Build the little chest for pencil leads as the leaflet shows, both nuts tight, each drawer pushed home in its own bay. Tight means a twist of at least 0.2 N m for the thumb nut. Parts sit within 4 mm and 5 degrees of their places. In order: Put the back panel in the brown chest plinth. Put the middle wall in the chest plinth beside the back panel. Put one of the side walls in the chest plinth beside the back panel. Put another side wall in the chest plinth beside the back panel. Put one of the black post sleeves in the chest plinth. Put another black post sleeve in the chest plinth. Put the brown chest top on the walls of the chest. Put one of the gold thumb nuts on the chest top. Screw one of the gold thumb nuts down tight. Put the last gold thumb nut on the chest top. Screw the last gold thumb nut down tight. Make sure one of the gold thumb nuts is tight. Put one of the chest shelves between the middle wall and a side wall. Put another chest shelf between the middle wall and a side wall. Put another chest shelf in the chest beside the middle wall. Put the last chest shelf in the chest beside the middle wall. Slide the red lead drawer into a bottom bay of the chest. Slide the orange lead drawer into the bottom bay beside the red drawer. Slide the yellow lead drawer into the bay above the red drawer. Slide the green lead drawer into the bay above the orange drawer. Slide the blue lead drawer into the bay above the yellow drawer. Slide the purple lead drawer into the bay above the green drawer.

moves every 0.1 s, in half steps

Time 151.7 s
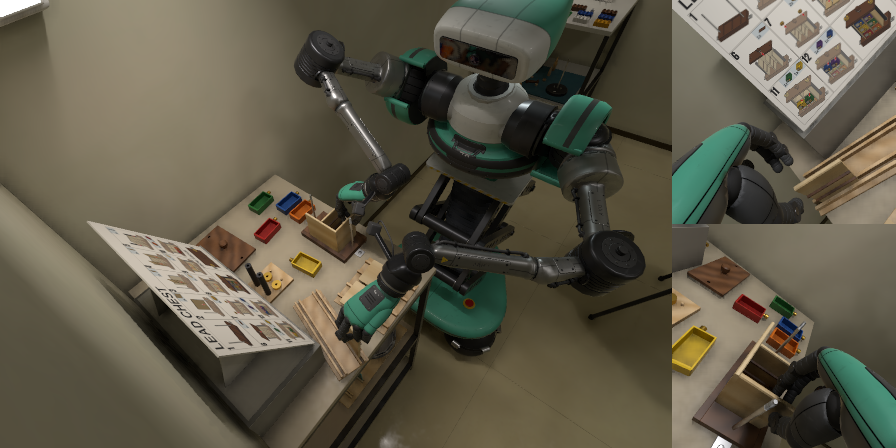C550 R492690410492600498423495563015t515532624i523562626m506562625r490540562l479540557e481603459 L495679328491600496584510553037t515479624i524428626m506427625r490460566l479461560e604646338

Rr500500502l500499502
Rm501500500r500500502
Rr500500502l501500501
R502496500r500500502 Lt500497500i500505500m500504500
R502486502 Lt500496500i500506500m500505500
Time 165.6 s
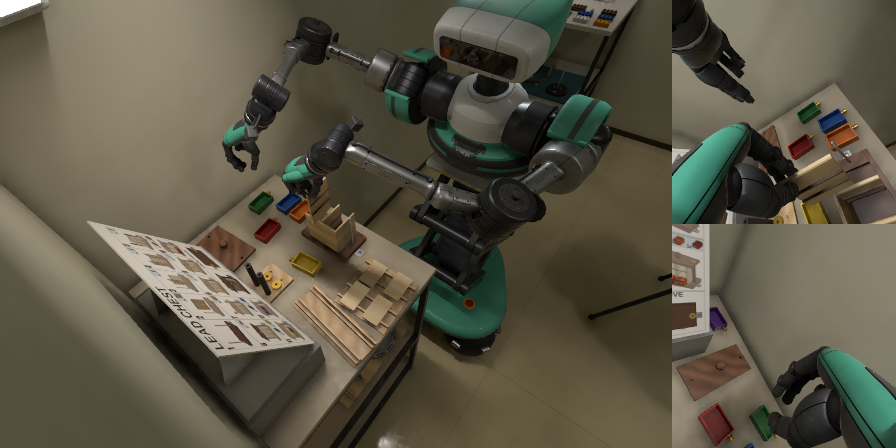C550 R430649425499600500402499518015t515532624i523562626m507562625r490540566l479539559e474613504 L470657405500600500583500444001t516462625i524447626m506446625r490457556l478458551e564634363

L488508552500512500500t503483494e483480526
L488504550502512500500e483478526
L491502543500510500500e487478524
L492504535500508500500e488482520
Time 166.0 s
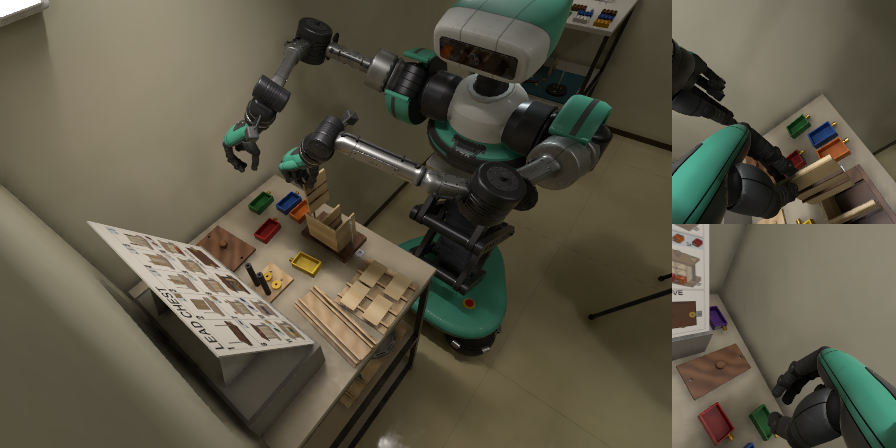C550 R430649425499600500402499518015t515532624i523562626m507562625r490540566l479539559e474613504 L468658415500600499578499437001t515462625i524447626m506446625r490457556l478458551e560630369

L493498527500506502500
L496502517500504500500e495490513
L499498510
L500500504
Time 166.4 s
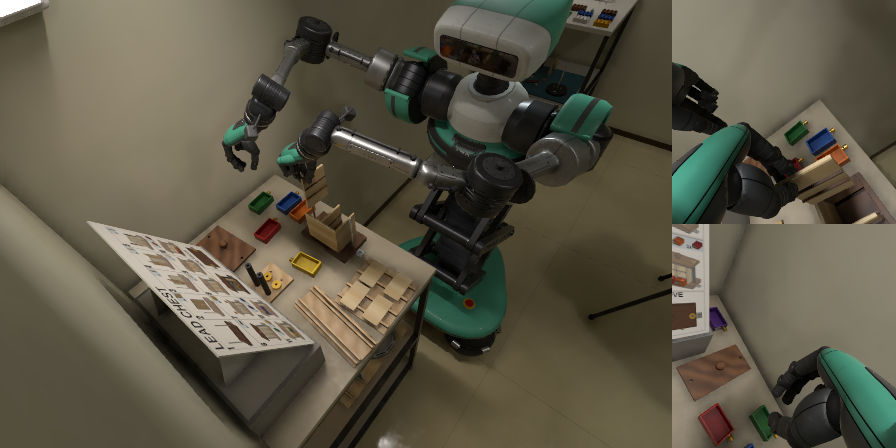C550 R430649425499600500402499518015t515532624i523562626m507562625r490540566l479539559e474612504 L467658419500600499576500435001t515462625i524447626m506446625r490457556l478458551e559626372

hold
hold
hold
hold
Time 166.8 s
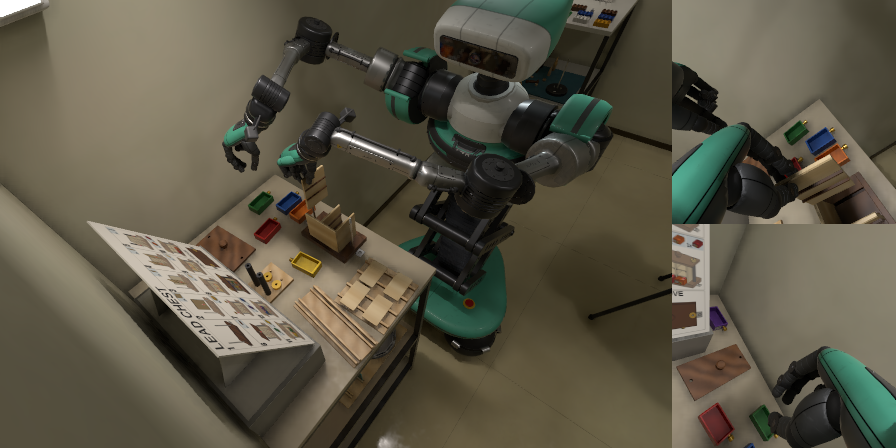C550 R430649425499600500402499518015t515532624i523562626m507562625r490540566l479539559e474612504 L466658418500600500576500435001t515462625i524447626m506446625r490457556l478458551e559627372

hold
hold
Lt502483494
hold
hold
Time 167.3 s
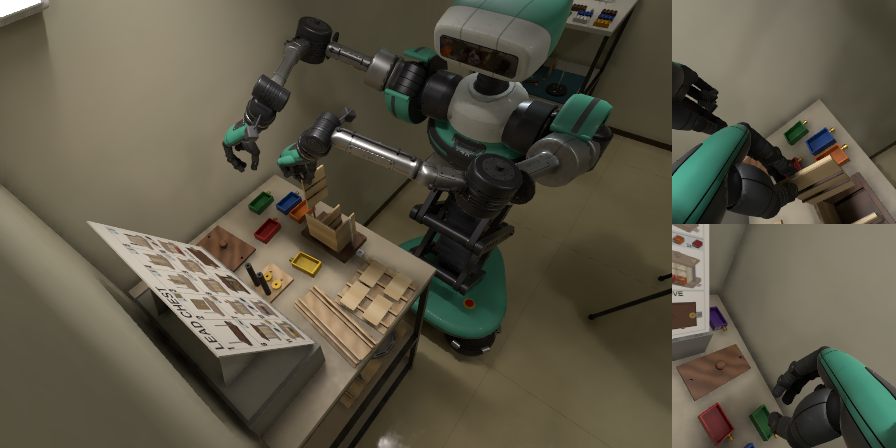C550 R430649425499600500402499518015t515532624i523562626m507562625r490540566l479539559e474612504 L466658418500600500576500435001t515462625i524447626m506446625r490457556l478458551e559627372

hold
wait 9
L500500500502500500500
L500502500504498500500e504492498
L500504502504496500500
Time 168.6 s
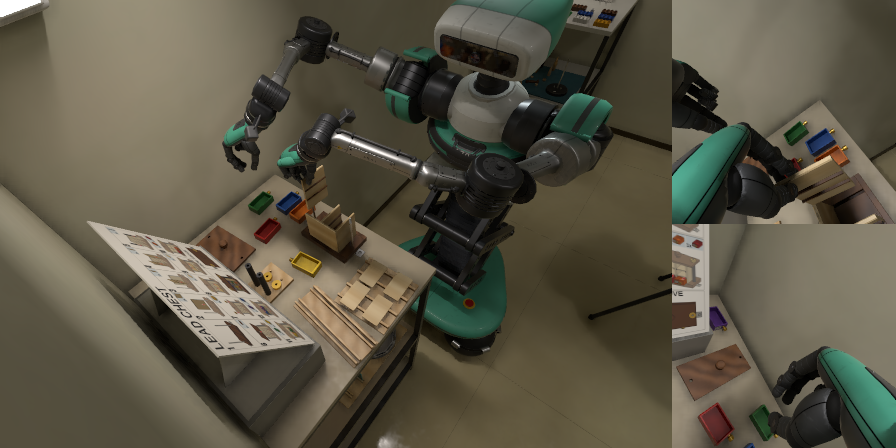C550 R430649425499600500402499518015t515532624i523562626m507562625r490540566l479539559e474612504 L466659418500600501577501436001t515462625i524447626m506446625r490457556l478458551e559626371

L500502502504494502500e505492493
L500506502506492501500
L498506502506492501500e507494491
L500512502504496500500
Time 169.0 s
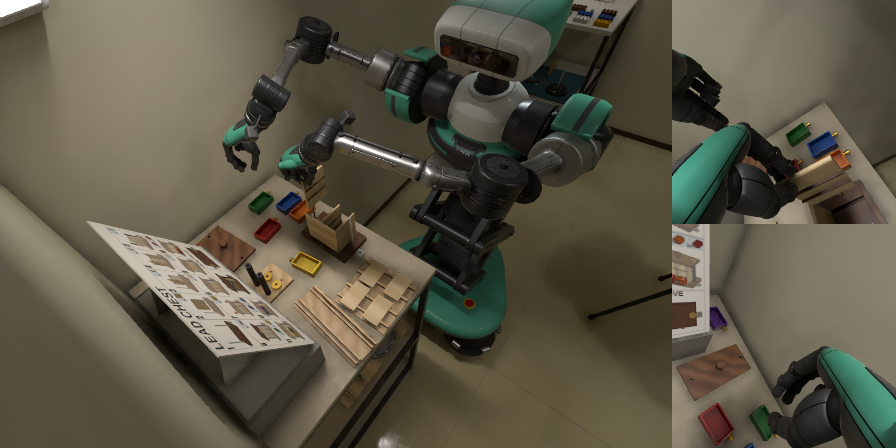C550 R430649425499600500402499518015t515532624i523562626m507562625r490540566l479539559e474612504 L466660419499600505580504440001t515462625i524447626m506446625r490457556l478458551e561625370

L500518502504498500500e503496496
L500524500
L500524500
L500526500
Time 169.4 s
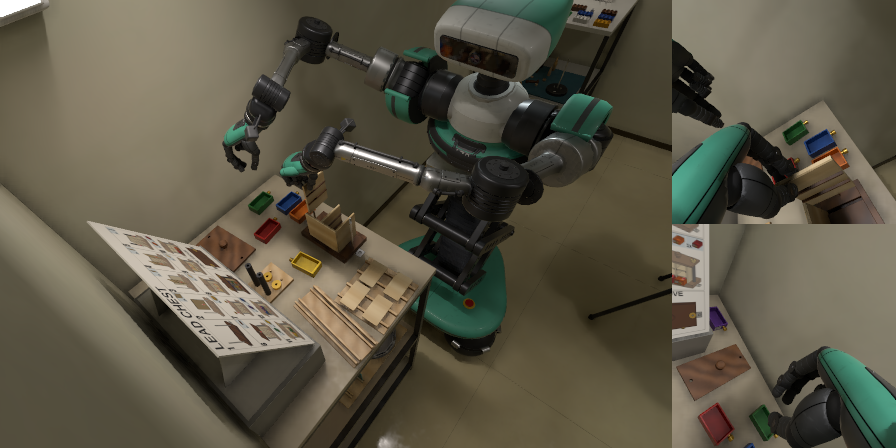C550 R430649425499600500402499518015t515532624i523562626m507562625r490540566l479539559e474612504 L466666419500600507580504440001t515462625i524447626m506445625r490457556l478458551e561626369

L502528500
L502530500
L500530500
L498530500
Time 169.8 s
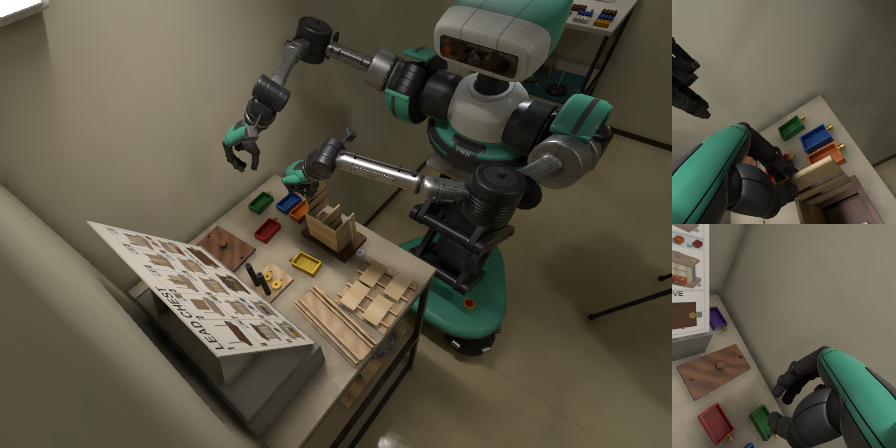C550 R430649425499600500402499518015t515532624i523562626m507562625r490540566l479539559e474612504 L466672419500600507580504440001t515462625i524447626m506445625r490457556l478458551e561629368

L500528500
L500528498
L500528496
L500528498
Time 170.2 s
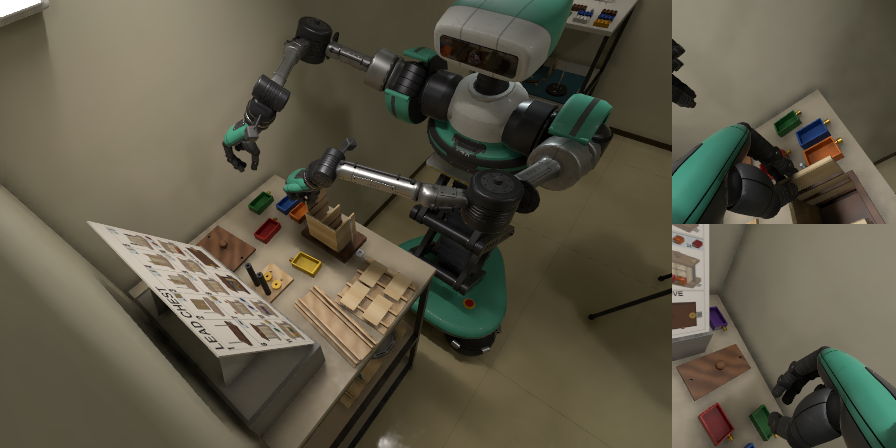C550 R430649425499600500402499518015t515532624i523562626m507562625r490540566l479539559e474612504 L466679419500600507580504440001t515462625i524447626m506445625r490457556l478458551e561633367

L500528498
L498524500
L498520500
L500516500
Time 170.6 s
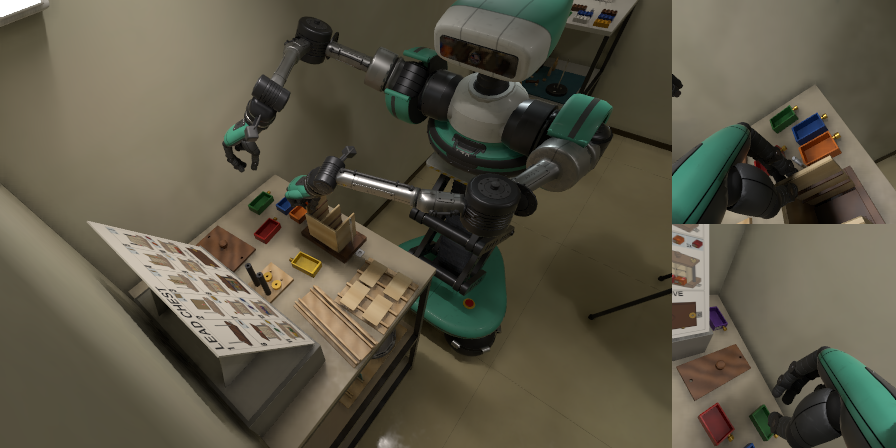C550 R430649425499600500402499518015t515532624i523562626m507562625r490540566l479539559e474612504 L465684419500600507580504440001t515462625i524447626m506445625r490457556l478458551e561636367

L502510500
hold
hold
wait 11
L500502498500498500500
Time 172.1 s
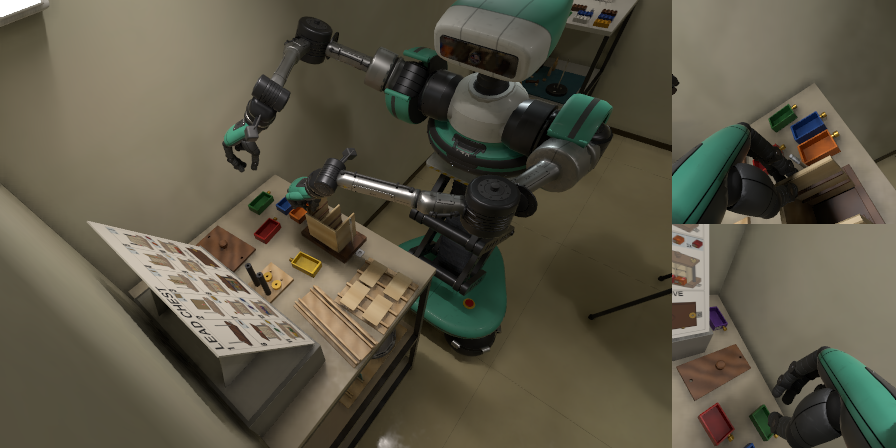C550 R430649425499600500402499518015t515532624i523562626m507562625r490540566l479539559e474612504 L466685419500600507580504441001t515462625i524447626m506445625r490457556l478458551e561637367

L500504496
hold
hold
L500502500
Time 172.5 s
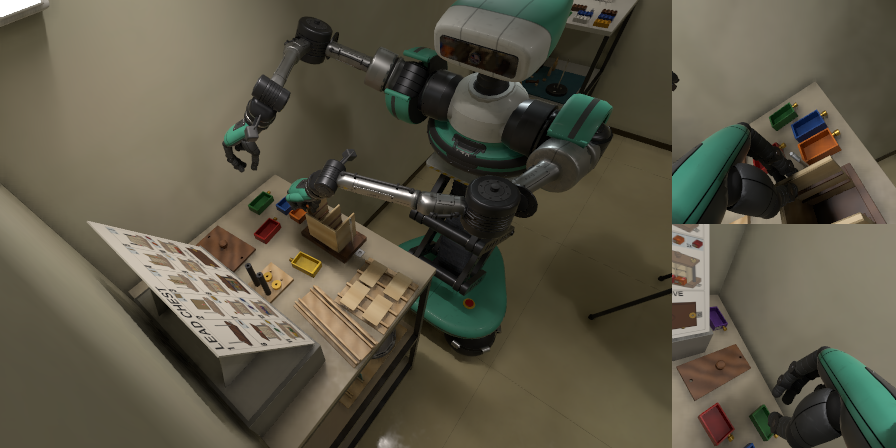C550 R430649425499600500402499518015t515532624i523562626m507562625r490540566l479539559e474612504 L465686418500600507581504441001t515462625i524447626m506445625r490457556l478458551e561637367

L502504500
L500506500
L500506500
hold
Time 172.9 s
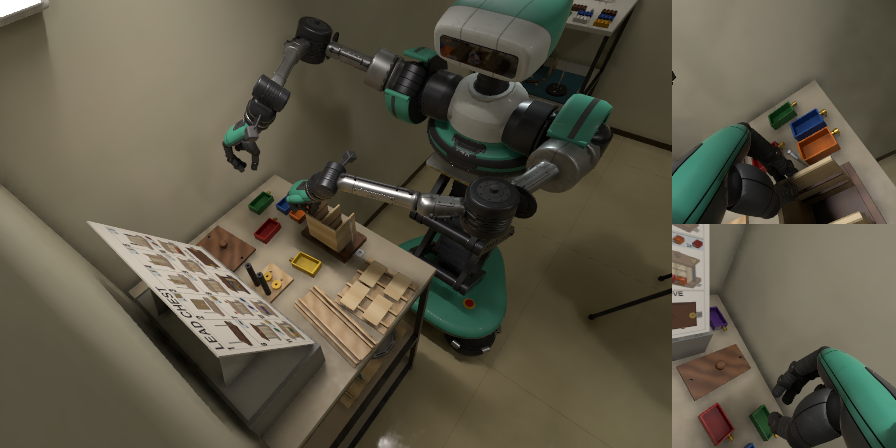C550 R430649425499600500402499518015t515532624i523562626m507562625r490540566l479539559e474612504 L465687418500600507581504441001t515462625i524447626m506445625r490457556l478458551e561638367

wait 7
L500500500
L500502500t502484494i498510496m500506497
hold
L500504502
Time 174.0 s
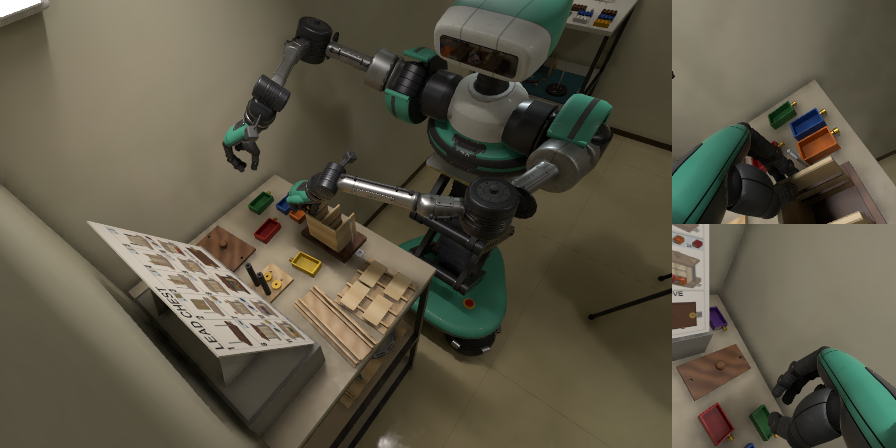C550 R430649425499600500402499518015t515532624i523562626m507562625r490540566l479539559e474612504 L465687418500600507581504441001t515463625i525448626m506446625r490457556l478458551e561638367

L500506502
L500506500
L502504500
L502504500
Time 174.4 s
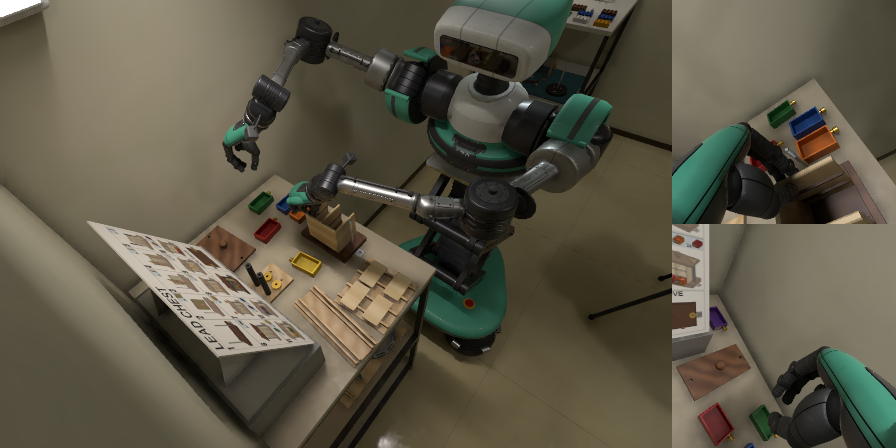C550 R430649425499600500402499518015t515532624i523562626m507562625r490540566l479539559e474612504 L465689418500600507581504441001t515463625i525448626m506446625r490457556l478458551e561638367

L502504500
L500504500
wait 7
Lt502487496i497508497m500504498
Lt501495499i499503499m500502499
Lt500501500i500499500m500499500
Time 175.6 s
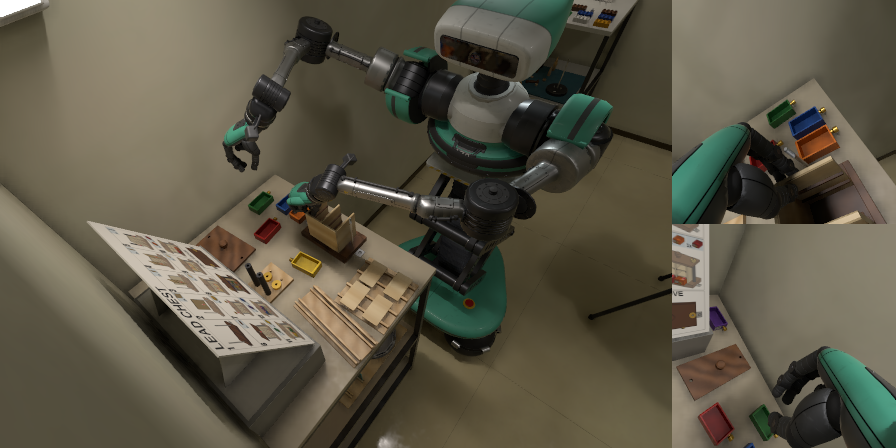C550 R430649425499600500402499518015t515532624i523562626m507562625r490540566l479539559e474612504 L465689418499600507581504441002t515463625i525447626m507445625r490457556l478458551e561639367

Lt500501500i500499500
Lt500501500i500498500m500498500
Lt500502500i500498500m500498500
Lt500505499i500494499m500495500r500500501l500500501
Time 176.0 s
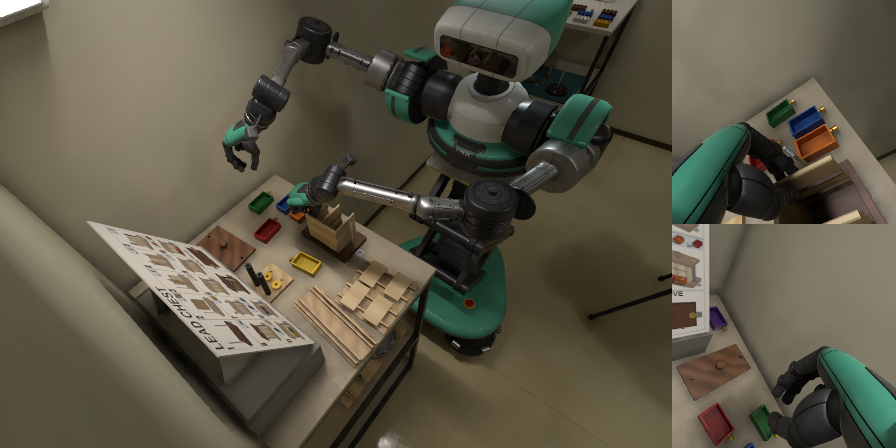C550 R430649425499600500402499518015t515532624i523562626m507562625r490540566l479539559e474612504 L465690418500600507581504441006t515465625i525445626m507443625r490457556l478458551e561639367

Li499492499r500500503l500502504
Lt500501499i499494499r500503505l501503504
Lt500499500r500502506l500501503
Lr500501503l501502503
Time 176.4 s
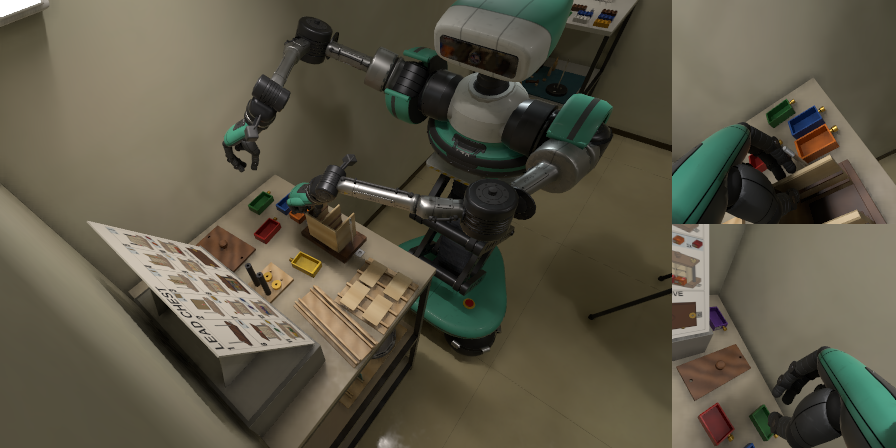C550 R430649425499600500402499518015t515532624i523562626m507562625r490540566l479539559e474612504 L465690418500600507581504441014t515468624i524438625m507439625r490460561l478460554e561639367

Lr500500502l501502503
Li500501500r500500502l501501503
hold
Lr500500502
L502498500r500500502l500500501
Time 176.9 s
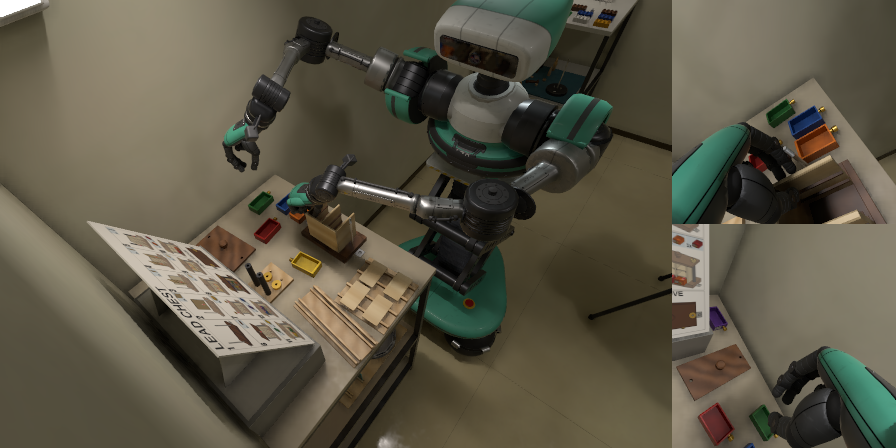C550 R430649425499600500402499518015t515532624i523562626m507562625r490540566l479539559e474612504 L465690418500600507581504441013t515467624i524439625m507439625r490460564l479461558e561639367

R504488502e496508500 L502486500r500500502l500500501e502516502
R504470502498500500500e492508501 L500468502e503530512
R502454504e492500499 L500454502l500499501e505526524
R502446504e493490495 L502448502e506514530
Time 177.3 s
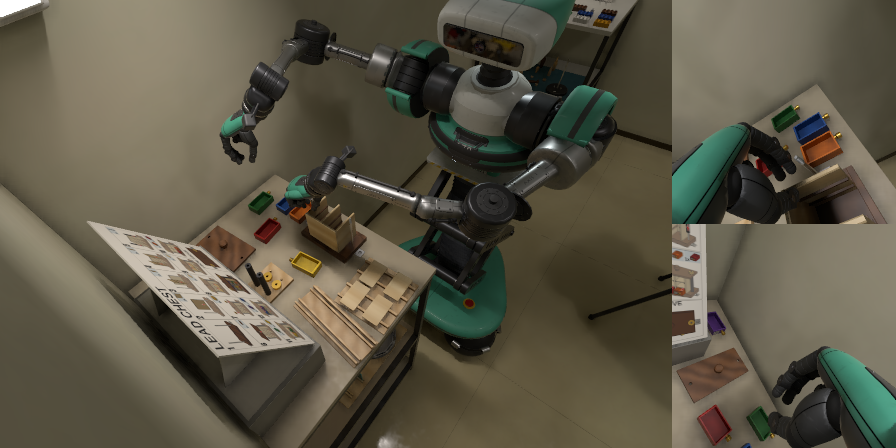C550 R431641425499600499402499518015t515532624i523562626m507562625r490540566l479539559e472613504 L465681418499600507581504441013t515467624i524439625m507439625r490460566l479461559e561643369

R502454502e497484492 L502454500e506502532
R500462498e499480492 L500462500e504494532
R500468496e499480494 L498468500e504490532
R498472498e499484494 L500472500e504492534
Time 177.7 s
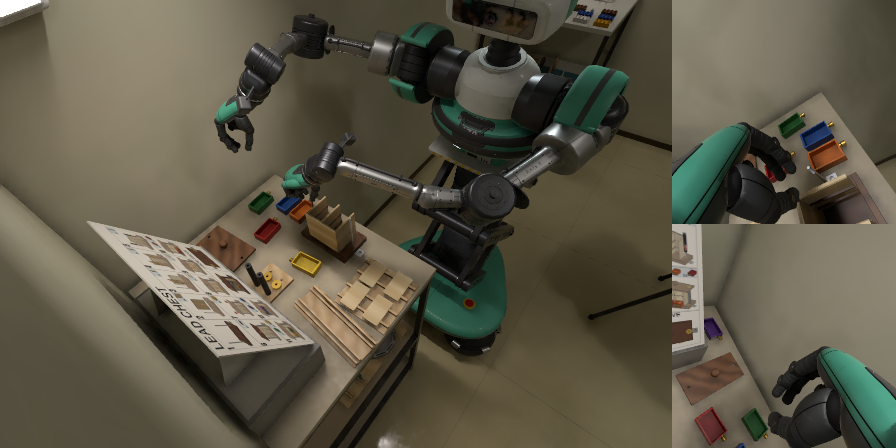C550 R431633425499600499402499518015t515532624i523562626m507562625r490540566l479539559e472609502 L465673418500600507581504441013t515467624i524439625m507439625r490460566l479461560e562642376

R498484498e499492494 L500482500e504498534
R500498500502500500500 L500496500e503508524
R500504500
hold
